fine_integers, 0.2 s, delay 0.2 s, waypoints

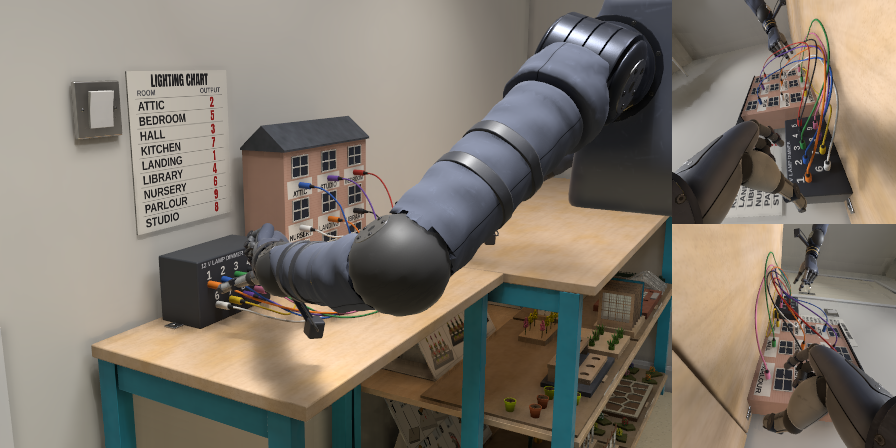R 619 -274 846, 85 16 -50, -4 97 23, 50, tips 16 2 124, 15 92 126, 6 43 74, -10 40 66, -22 39 60. L 592 233 883, 92 -6 -38, -5 96 -28, 55, tips 15 4 125, 15 -89 126, 6 -43 74, -10 -40 66, -22 -39 60. Base. Camera -183 1057 1199, 57 -79 -21, -81 -58 -1
61948,-27400,84595,910,21012,2713,5013,1561,248,12449,1547,9200,12619,591,4322,7394,-962,3988,6584,-2160,3893,5964,59201,23334,88272,-2381,19575,-2458,5474,1499,355,12455,1476,-8903,12563,613,-4334,7409,-998,-4042,6641,-2151,-3931,5951,0,0,0

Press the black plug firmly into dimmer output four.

62260,-26440,84241,683,20815,2363,2546,1529,2100,12452,1521,7605,12544,625,4240,7323,-967,3996,6543,-2152,3877,5978,58966,18927,88259,-1922,20290,-1865,4254,1522,-677,12407,1495,-8259,12548,610,-4336,7421,-1001,-4051,6642,-2081,-3857,5873,18,-1,-4
